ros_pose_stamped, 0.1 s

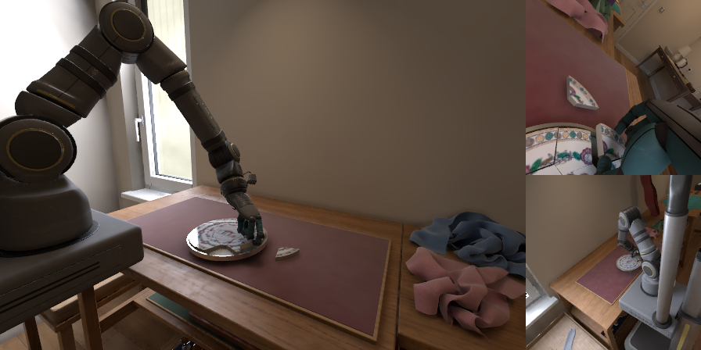R 333 -252 822, -2 -1 -100, -47 -89 2, 19, tips 14 17 90, 14 61 92, 5 37 53. Base. Camera -101 -534 1096, 85 49 -22, 50 -87 1
pose: {position: {x: 0.3334, y: -0.2516, z: 0.8222}, orientation: {x: 0.971, y: -0.240, z: -0.007, w: 0.007}}
gripper: {position: 0.0192}
thumb: {thumb_x: 0.0136, thumb_y: 0.0174, thumb_z: 0.0905}
index: {index_x: 0.0142, index_y: 0.0610, index_z: 0.0917}
middle: {middle_x: 0.0053, middle_y: 0.0374, middle_z: 0.0528}
base: {forward: 0.0000, left: 0.0000, turn_left: 0.000}

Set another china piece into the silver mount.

pose: {position: {x: 0.3326, y: -0.2533, z: 0.8213}, orientation: {x: 0.971, y: -0.240, z: -0.007, w: 0.009}}
gripper: {position: 0.0044}
thumb: {thumb_x: 0.0137, thumb_y: 0.0232, thumb_z: 0.0887}
index: {index_x: 0.0150, index_y: 0.0548, index_z: 0.0898}
middle: {middle_x: 0.0053, middle_y: 0.0369, middle_z: 0.0534}
